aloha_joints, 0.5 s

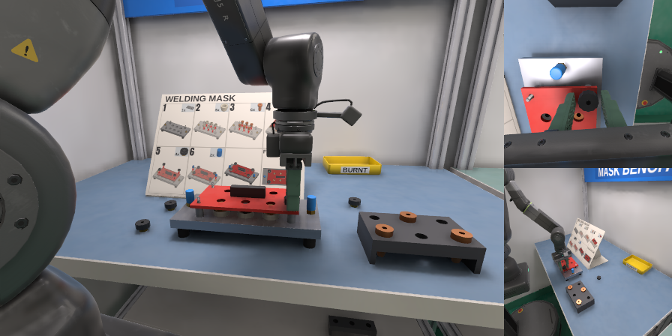R joints 14 31 107 0 42 65, 417 -157 86, -1 0 -100, -98 -19 0, 35. Torso joints 477. Base. Camera -9 -212 265, 92 28 -28, 28 -96 -2
[0.247, 0.548, 1.862, 0.000, 0.737, 1.138, 0.32, 0.477, 0.000, 0.000, 0.000]

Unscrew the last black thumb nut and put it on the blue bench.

[0.245, 0.544, 1.866, -0.001, 0.731, 2.332, 0.32, 0.477, 0.000, 0.000, 0.000]
